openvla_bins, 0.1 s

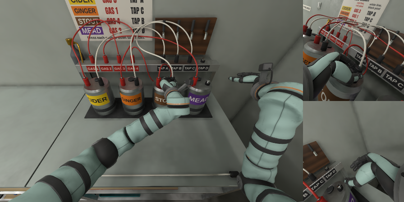R 327 -93 432, -38 -32 87, 91 -29 29, 31, tips 13 17 105, 17 61 105, 3 61 105. L 100 -100 550, 50 -37 78, 84 41 -34, 14, tips 18 -25 104, 19 -53 107, 2 -50 105. Base. Head 0 32. Camera 537, 0 -72 -70

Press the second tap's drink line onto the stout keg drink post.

128 128 128 128 128 128 99 128 128 128 128 128 128 128 128 128 128 128 128 128 128 128 2 128 141 134 130 117 133 128 125 130 128 128 128 128 128
